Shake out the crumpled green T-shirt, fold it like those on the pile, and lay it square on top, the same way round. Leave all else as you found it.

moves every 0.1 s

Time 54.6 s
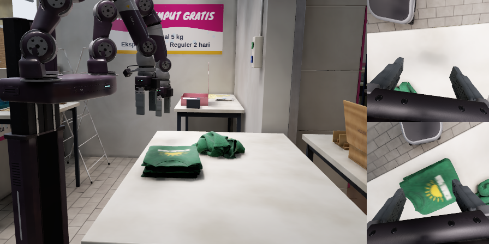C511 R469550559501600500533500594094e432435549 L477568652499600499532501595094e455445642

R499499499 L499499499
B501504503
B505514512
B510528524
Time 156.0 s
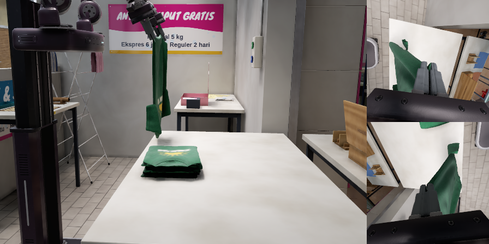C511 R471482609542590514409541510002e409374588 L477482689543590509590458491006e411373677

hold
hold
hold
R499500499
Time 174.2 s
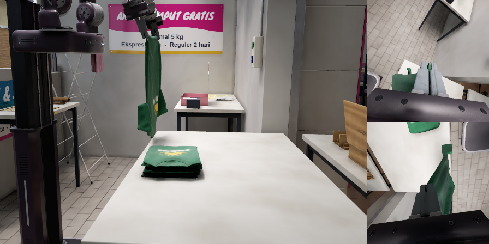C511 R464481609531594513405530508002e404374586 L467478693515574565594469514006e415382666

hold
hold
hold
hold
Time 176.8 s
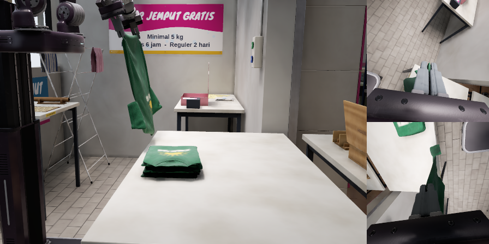C511 R437480611532594513405532508002e381373587 L440477695516574565594468513006e393382668

hold
hold
hold
hold
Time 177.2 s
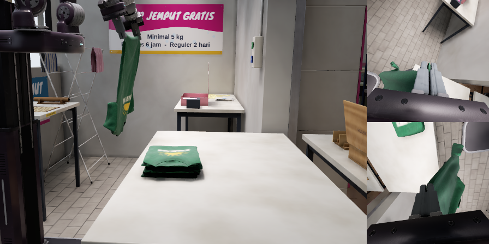C511 R441482610531594513405530508002e380374588 L444479695515574565594469513006e391382668

hold
hold
hold
hold
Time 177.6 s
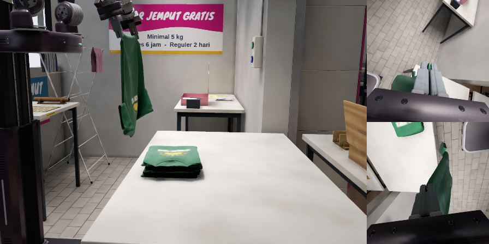C511 R437480611532594512405531508002e378374588 L441478695516574565594468513006e390382668

hold
hold
hold
hold
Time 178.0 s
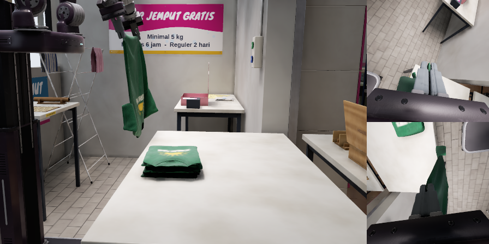C511 R439481611531594513405530508002e379374588 L443479695515574565594469513006e390382668

hold
hold
hold
hold
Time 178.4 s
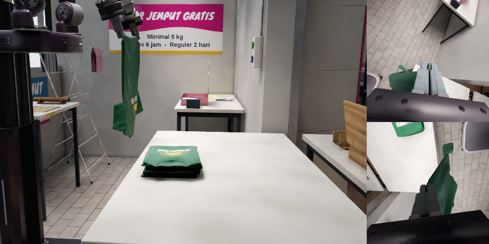C511 R439481611531594513405531508002e379374588 L442478695515574565594469513006e390382668

R500501500 L500501500
R499505500e500506500 L499505500e500506500
R499511500e499512500 L498511500e499512500
R498516499e499518499 L498516500e499518500
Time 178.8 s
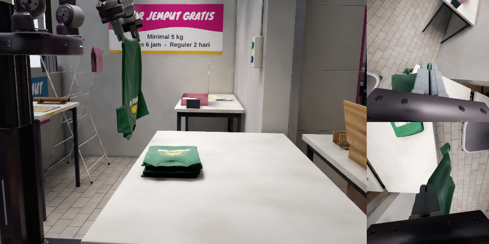C511 R439484611531594512405530508002e379376588 L442482695515574565594469513006e390384668

R499520499e500520500 L499520500e501520500
R499525500e503523501 L499525499e503523499
R499526500e504524502 L499526499e503524499
R499523500e501522501 L500523500e501523500
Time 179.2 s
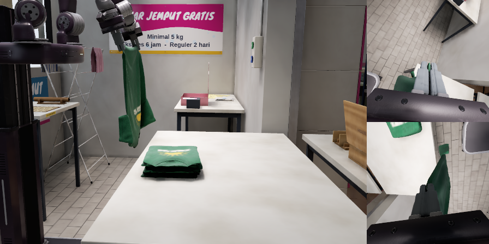C511 R439495611531594512405530508002e380385588 L442492694515574565594469513006e391394667

R499521500e500522500 L499521500e500522500
R498520500e499522500 L498520500e499521500
R498520499e500521500 L498520500e499521500
R499520499e500521500 L499520500e500521500
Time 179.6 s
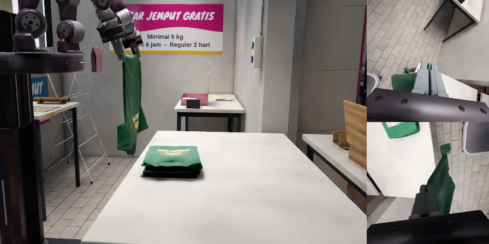C511 R439503611531594513405531508002e380394588 L442500695515574565594469513006e391403668

R499521500e500521500 L499520500e500521500
R499521500e500522500 L499521500e500521500
R499521500e500522500 L499522500e500522500
R499521500e500522500 L499521500e500522500
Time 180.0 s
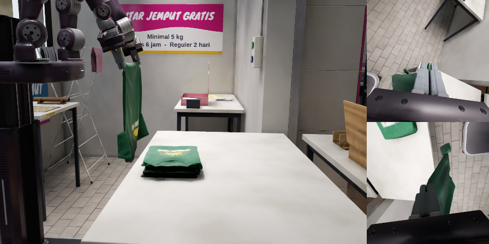C511 R439513611531594513405530508002e380404588 L442511695515574565594469513006e392412668

R499521500e500522500 L499521499e500522500
R499520499e499522500 L498520499e499521500
R499521499e499522500 L499521500e500522500
R499521500e499522500 L499521500e499522500
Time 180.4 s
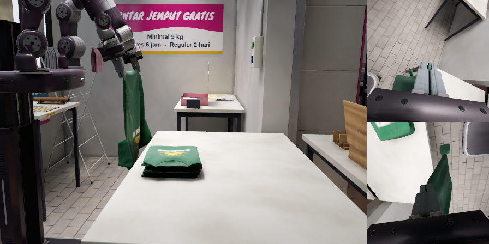C511 R439522610531594513405531508002e380413588 L442520695515574565594469513006e391421667

R499521500e499522500 L499521500e499522500
R499521500e500522500 L499521500e500522500
R499520500e499521500 L499519500e499521500
R499516500e496520499 L499516500e497520501
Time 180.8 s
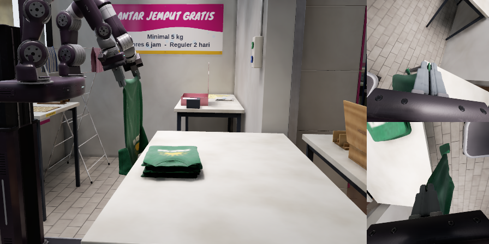C511 R439531611531594512405530508002e380422588 L442529695515574565594469513006e391431668

R499510500e495515498 L499511500e496515501
R498505499e497508499
hold
R499500500
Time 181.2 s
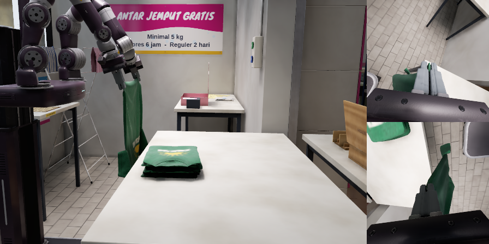C511 R439533610531594513405531508002e379426588 L442531695515574565594469513006e390434668

hold
hold
hold
hold
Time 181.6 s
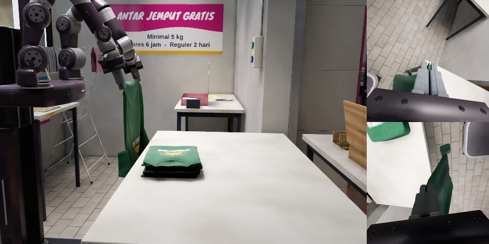C511 R439533611531594513405530508002e379426588 L442531695515574565594469513006e390434668

hold
hold
hold
hold
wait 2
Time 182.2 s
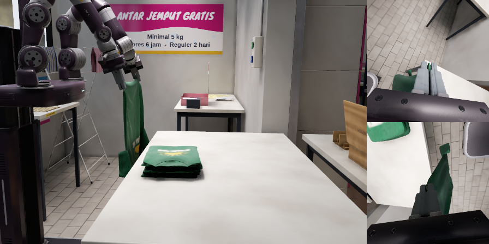C511 R439533611531594513405530508002e379426588 L442531695515574565594469513006e390434668

hold
hold
hold
hold
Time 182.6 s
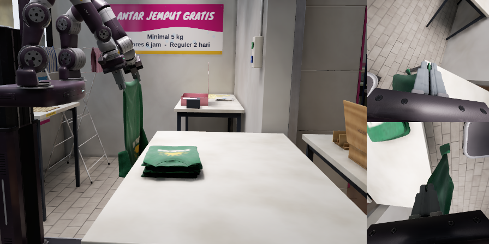C511 R439533611531594513405530508002e379426588 L442531695515574565594469513006e390434668

hold
hold
hold
hold
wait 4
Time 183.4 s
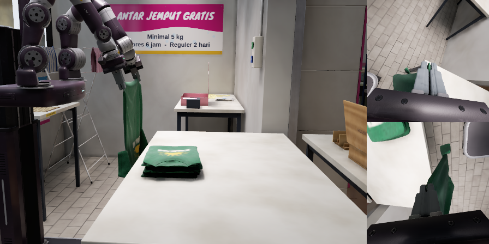C511 R439533611531594513405530508002e379426588 L442531695515574565594469513006e390434668

hold
hold
hold
hold
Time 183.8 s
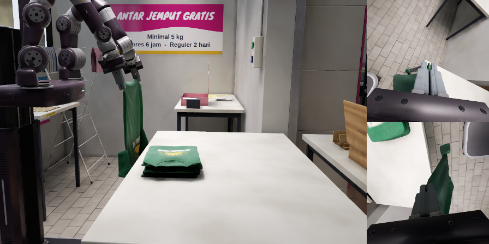C511 R439533611531594513405530508002e379426588 L442531695515574565594469513006e390434668

hold
hold
hold
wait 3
B502500500
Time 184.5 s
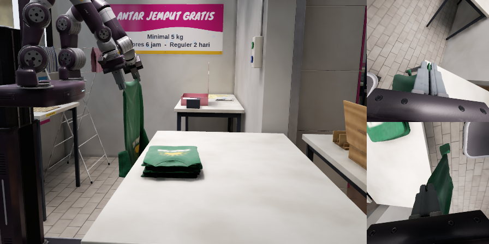C511 R439533611531594513405531508002e379426588 L442531695515574565594469513006e390434668

B509500500
B521500500
B535500499
B547501499
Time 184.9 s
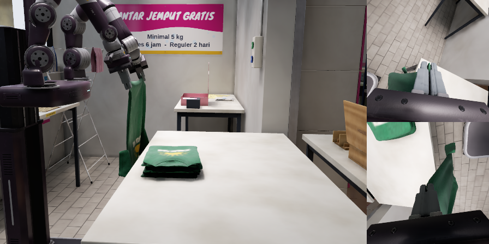C511 R445533610532594512405531508002e387426587 L449530694516574565594468513006e398434667

B556501499
B560501499
B564501498
B563501498
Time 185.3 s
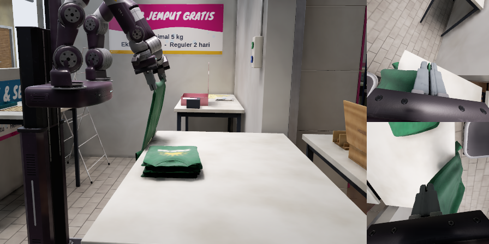C511 R475533608531594512405530509002e411426586 L479531692516574565594469513006e423434666

B560500499
B553500499
B544500499
B533501499
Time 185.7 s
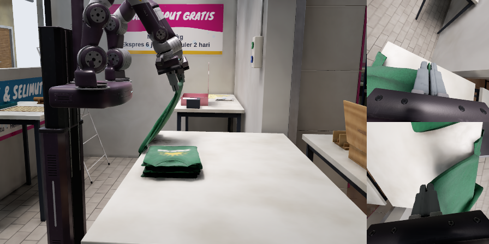C511 R496534606531594512405530509002e433426584 L501531690516574565594469513006e445434664

L495498500 B521501500
hold
hold
hold
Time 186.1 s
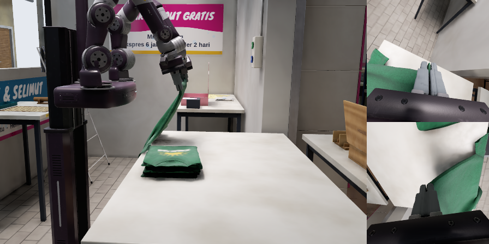C511 R499533607532594512405531509002e438426584 L503531690516574565594469513006e450434664

hold
hold
hold
hold
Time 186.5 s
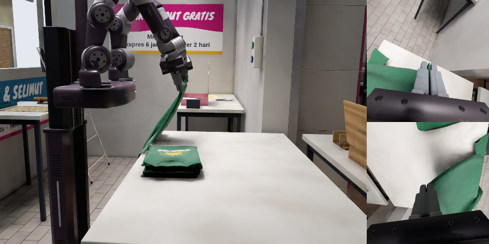C511 R499533606531594512405530509002e439426584 L503531690516574565594469513006e451435664

hold
hold
hold
hold
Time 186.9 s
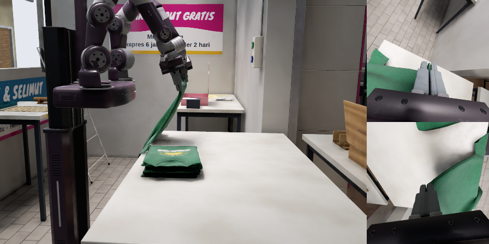C511 R499533606531594512405531509002e439426584 L503531690516574565594469513006e451434664

hold
hold
hold
hold
